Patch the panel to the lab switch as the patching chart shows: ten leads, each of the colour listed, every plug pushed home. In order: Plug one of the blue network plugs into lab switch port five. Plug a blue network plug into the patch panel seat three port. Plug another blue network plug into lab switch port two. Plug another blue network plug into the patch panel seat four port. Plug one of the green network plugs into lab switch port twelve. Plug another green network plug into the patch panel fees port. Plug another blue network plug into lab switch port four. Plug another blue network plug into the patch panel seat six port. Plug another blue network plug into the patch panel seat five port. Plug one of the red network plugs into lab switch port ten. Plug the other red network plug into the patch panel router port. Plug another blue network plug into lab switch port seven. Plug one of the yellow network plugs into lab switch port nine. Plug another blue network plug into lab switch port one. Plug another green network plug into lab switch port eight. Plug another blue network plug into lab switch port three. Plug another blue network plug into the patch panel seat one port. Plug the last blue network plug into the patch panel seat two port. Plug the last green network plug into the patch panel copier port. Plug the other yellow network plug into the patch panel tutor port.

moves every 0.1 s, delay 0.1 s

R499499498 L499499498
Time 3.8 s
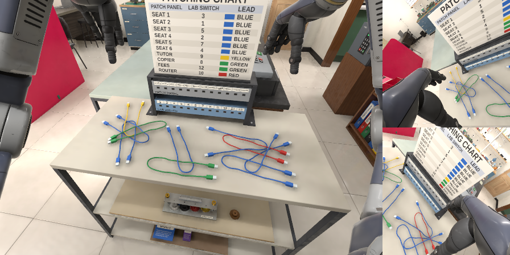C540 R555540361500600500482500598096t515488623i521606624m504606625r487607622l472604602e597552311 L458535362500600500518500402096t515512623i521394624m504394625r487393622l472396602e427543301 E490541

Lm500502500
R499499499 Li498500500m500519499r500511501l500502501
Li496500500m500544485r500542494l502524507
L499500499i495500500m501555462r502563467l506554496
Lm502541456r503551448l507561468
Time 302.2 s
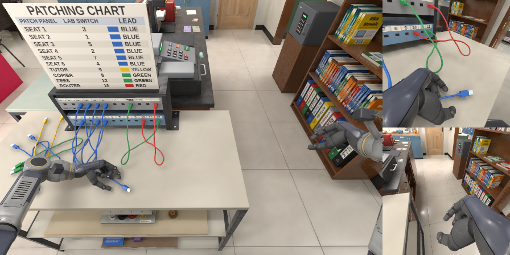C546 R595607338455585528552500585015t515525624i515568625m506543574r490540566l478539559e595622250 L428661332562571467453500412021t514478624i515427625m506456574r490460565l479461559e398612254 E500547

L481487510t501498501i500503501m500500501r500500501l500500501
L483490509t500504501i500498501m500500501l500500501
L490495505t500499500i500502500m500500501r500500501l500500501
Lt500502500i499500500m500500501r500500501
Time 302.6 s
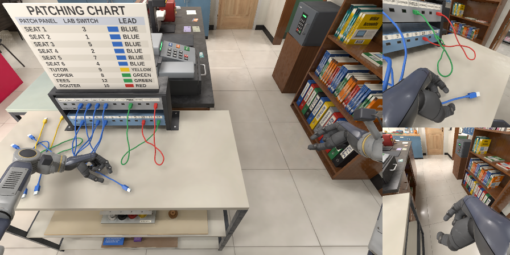C546 R595607338455585528552500585015t515525624i515568625m506543574r490540566l478539559e595622250 L420656337562571467453500412015t515473624i515431625m506457574r490460566l478461560e396607259 E500547

hold
Lt500504501i500499501
hold
hold
hold
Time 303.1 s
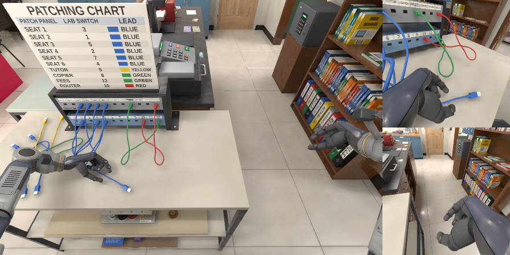C546 R595607338455585528552500585015t515525624i515568625m506543574r490540566l478539559e595622250 L420656337562571467453500412015t515474624i515431626m506457575r490460566l478461559e395607260 E500547

L501500499
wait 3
L506501496502500499500
L513503493503500498500e503507489
L521505489505501497500
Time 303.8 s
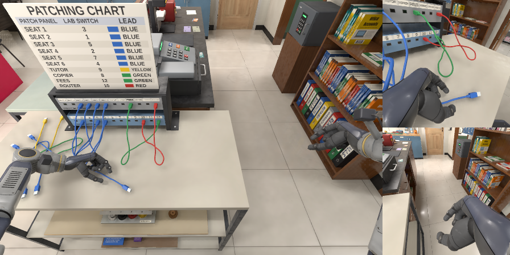C546 R595607338455585528552500585015t515525624i515568625m506543574r490540566l478539559e595622250 L421657336563571468453501412016t515475625i515432626m506457575r490460566l478461559e396608259 E500547

L526505487507501497500
L529506484507501496500
L527506484507501496500t500498500i500501500
L521508488506501497500
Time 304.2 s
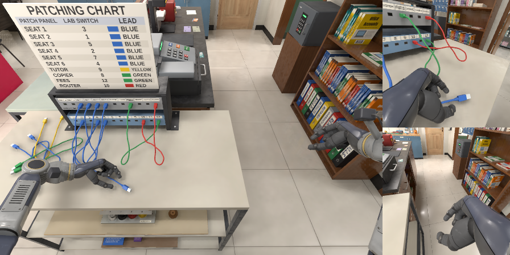C546 R595607338455585528552500585015t515525624i515568625m506543574r490540566l478539559e595622250 L431659331566570473453511413016t515475625i515432626m506457575r490460566l478461559e401615250 E500547

L514510492504500498500t500495500i500505500
L507510495t500494500i500506500e504503497
L503508498i500506500
L501507499t498496500i500507500
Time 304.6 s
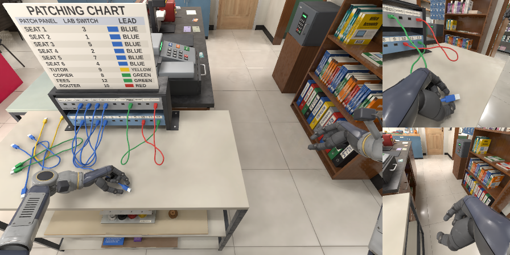C546 R595607339455585528552500585015t515525624i515568625m506543574r490540566l478539559e595622250 L438663328568570478453519414008t517469624i516436626m506457575r490460566l478461559e406619245 E500547

L501505499t496497500i500502499
Lt496493498i502512496m500500498r500500499
Lt496484493i504521491m500500497r500500497l501500497
Lt497475489i505528487
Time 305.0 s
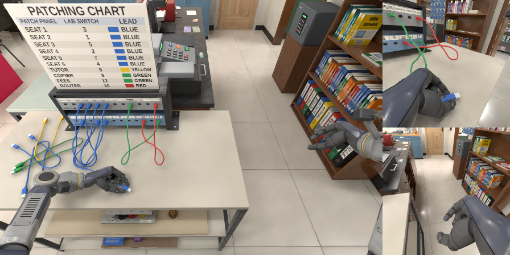C546 R595608339455585528552500585015t515525624i515568625m506543574r490540566l478539559e595623251 L438664328568570478453519414002t521465624i516440625m506457575r490460566l478461559e406619246 E500547

Lt497476489i505525488m500500497r500500497
L500500499m500500497r500500497l501500498
L500498499i504522489m500500497l501500498
L500494499m500500497r500500497l500500498
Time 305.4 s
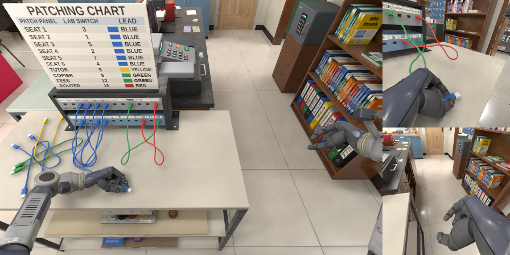C546 R595608339455585528552500585015t515525624i515568625m506543574r490540566l478539559e594622250 L439664328568570478453518414000t521461622i516445624m506456571r490460562l479461556e406619246 E500547

L499490499t496485494i503517493m500500497r500500497l500500498
L499489499t495493498i501509497m500500497l500500498
L500489499m500500497r499499497l500499498
L500493499t499491497m500500497l500499498
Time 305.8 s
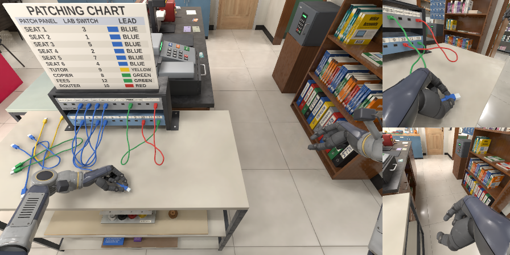C546 R595607338455585528552500585015t515525624i515568625m506543574r490540566l478539559e595622250 L439661328568570478453518414000t518463623i516443625m506456567r491460559l479461553e406619244 E500547

Lt502489496m500500497
L500499500
Lm500499498r500498499l500499499
hold
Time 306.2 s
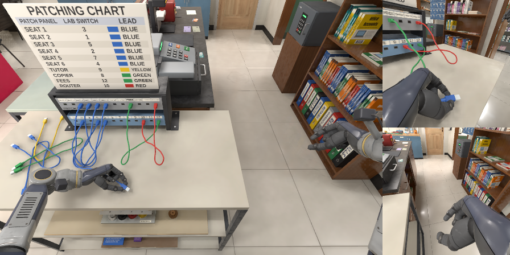C546 R595607338455585528552500585015t515525624i515568625m506543574r490540566l478539559e595622250 L439659328568570478453518414001t516465624i516442625m507456563r490459557l479460552e405619244 E500547

L500498499
L499493499500499500500
L497486500500497500500
L494477501499493500500
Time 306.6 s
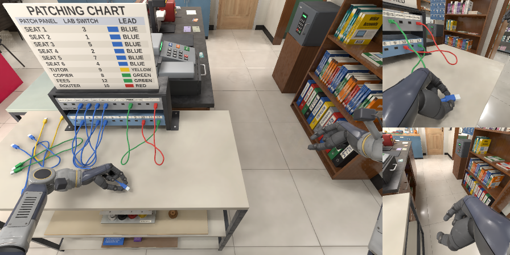C546 R595608338455585528552500585015t515525624i515568625m506543574r490540566l478539559e595622250 L438658328568570478453518414002t517465624i516442625m507455562r490457556l478459551e405619244 E500547

L492469501499489501500e498498483
L491466502499485501500t503488496i502511496e499498480
L491467504499483501500
L493473507498483501500
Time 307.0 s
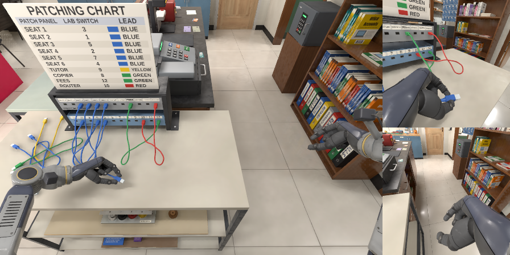C546 R595607338455585528552500585015t515525624i515568625m506543574r490540566l478539559e595622250 L435646329570570488467517407002t517465624i516442625m507455562r490457556l478459551e405618237 E500547

L495479510498482500500
L496482512499482500500
L496484513499482501500
L497485513498482501500
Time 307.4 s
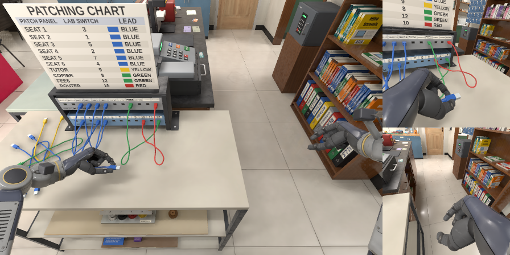C546 R595608339455585528552500585015t515525624i515568625m506543574r490540566l478539559e594622250 L432636335570571505493514401002t519465624i516441625m507455562r490457556l478459551e408619232 E500547

L497486513498481500500e502501496
L497487515499481500500
L496488516499482500500
L496489516498482500500t500487496i502512496
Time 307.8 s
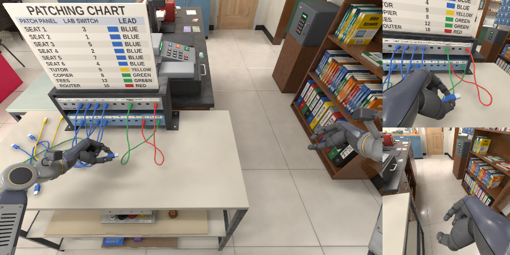C546 R595607339455585528552500585015t515525624i515568625m506543574r490540566l478539559e595622250 L431630342566572523521511403002t519465624i516441625m507455562r490457556l478459551e409620230 E500547

L496489516498481500500t500488496i501511496
L496488516499481500500
L497489516498482500500t500487496i502513496
L497490516498481500500
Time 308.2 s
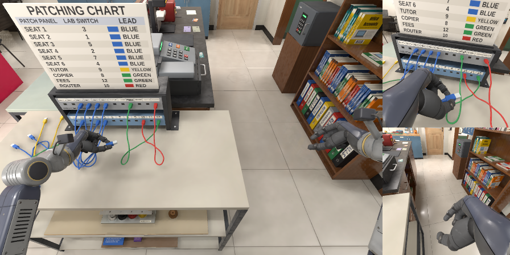C546 R595607339455585528552500585015t515525624i515568625m506543574r490540566l478539559e595622250 L429625350557573538547509412002t519465624i516441625m507455562r490457556l478459551e411622235 E500547

L497490517499481499500
L496491517499481499500t501485495i503516494
L496493517498481499500t500488496i502513495
L496493517498482499500t500489496i502512495l500499500e496495529
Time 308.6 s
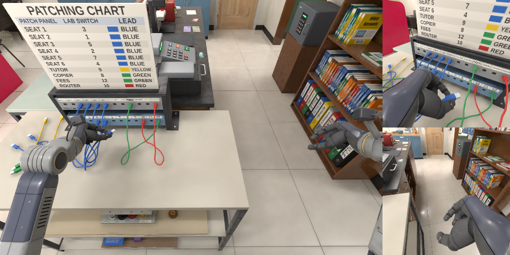C546 R595607338455585528553500585015t515525624i515568625m506543574r490540566l478539559e595622250 L427621358546573550570506428001t519464624i516441626m507455562r490457556l478459551e413624244 E500547

L496492517498482500500i502512496e494493530
L496493517499481500500e496492532
L496495517499481499500
L496497518499481498500
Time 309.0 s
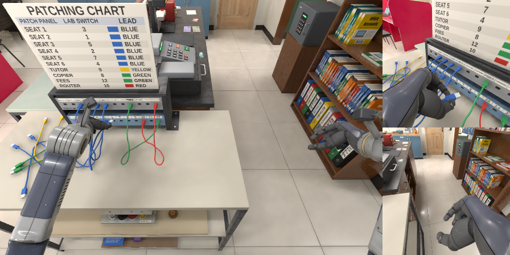C546 R595607338455585528553500585015t515525624i515568625m506543574r490540566l478539559e595622250 L424618367531575559587503450001t519464624i516441626m507455562r490457556l478458551e412622257 E500547

L496500518499482498500
L496505517499483499500
L497510515499483499500
L499519513500485499500e509495520
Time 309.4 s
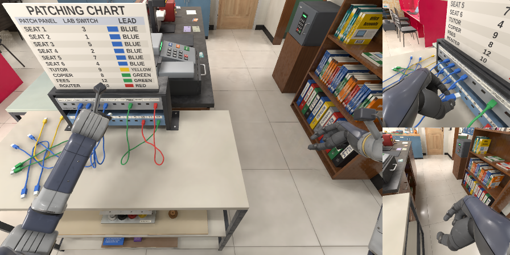C546 R595607338455585528553500585015t515525624i515568625m506543574r490540566l478539559e594622250 L422618375516575564597500476001t519464624i516441626m507455562r490457556l478458551e413618271 E500547

L500527512500487499500e509497514
L500533510499488499500e511500511
L500534510500490499500e512500511
L500533513500492500500
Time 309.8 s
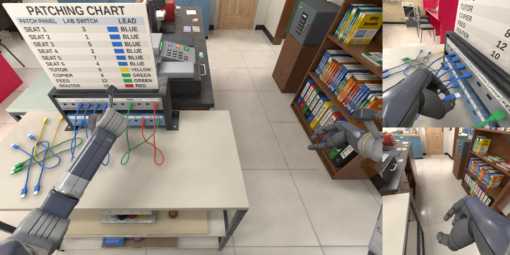C546 R595607338455585528552500585015t515525624i515568625m506543574r490540566l478539559e594622250 L421630381503575565600498497001t519464624i516441626m507455562r490457556l478458551e417617278 E500547

L500530516500495500500t497488496i502516494
L500525518500497499500
L500520519t498485495i503518493
L500514515500500500500t500482493i504521491
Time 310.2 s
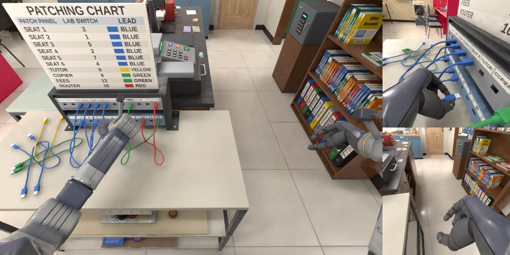C546 R595608338455585528553500585015t515525624i515568625m506543574r490540566l478539559e594622250 L421643388498576565600498506002t518465624i516441626m507455562r490457556l478458551e422615283 E500547

L500508508t500479492i504523490
L500502503t500481493i504521491
Lt499489496i501514495r500499499
hold
